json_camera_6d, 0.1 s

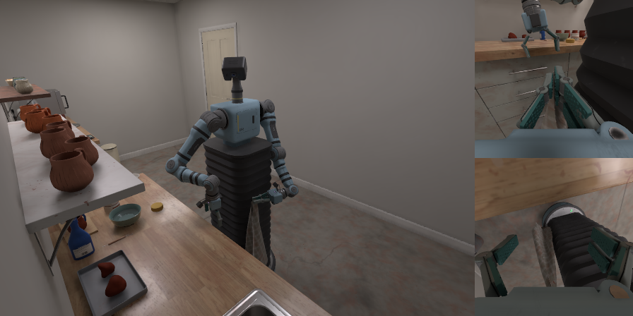R -119 310 1311, 0 83 55, -50 -48 72, 118. L 104 243 1419, -94 21 -26, -32 -36 88, 2. Camera 1678, -4 -92 -39
{"right": {"position": [-0.119, 0.310, 1.311], "rotation": [-0.866, 0.278, -0.415, -0.499, -0.477, 0.723], "gripper": 0.118}, "left": {"position": [0.104, 0.243, 1.419], "rotation": [-0.091, -0.911, -0.403, -0.323, -0.356, 0.877], "gripper": 0.002}}

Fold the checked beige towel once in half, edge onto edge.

{"right": {"position": [-0.119, 0.310, 1.311], "rotation": [-0.866, 0.278, -0.415, -0.499, -0.477, 0.723], "gripper": 0.118}, "left": {"position": [0.104, 0.243, 1.419], "rotation": [-0.090, -0.911, -0.403, -0.322, -0.356, 0.877], "gripper": 0.000}}
